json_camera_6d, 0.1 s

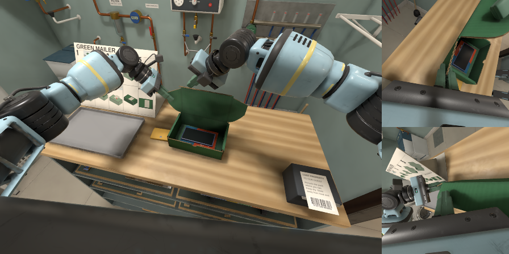R 1 -152 546, -53 17 83, 78 48 40, 0. L -84 -120 645, 66 52 54, 4 70 -71, 4. Base. Head 6 49. Camera 1415, 0 -66 -75
{"right": {"position": [0.001, -0.152, 0.546], "rotation": [0.328, -0.861, 0.388, 0.779, 0.479, 0.404], "gripper": 0.000}, "left": {"position": [-0.084, -0.120, 0.645], "rotation": [0.747, -0.493, -0.445, 0.035, 0.698, -0.715], "gripper": 0.004}, "base": [0.000, 0.000, 0.000], "head": [0.099, 0.849]}

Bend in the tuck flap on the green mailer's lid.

{"right": {"position": [0.003, -0.126, 0.566], "rotation": [0.366, -0.864, 0.345, 0.773, 0.489, 0.405], "gripper": 0.000}, "left": {"position": [-0.085, -0.122, 0.646], "rotation": [0.751, -0.503, -0.428, 0.052, 0.691, -0.721], "gripper": 0.000}, "base": [0.000, 0.000, 0.000], "head": [0.099, 0.849]}
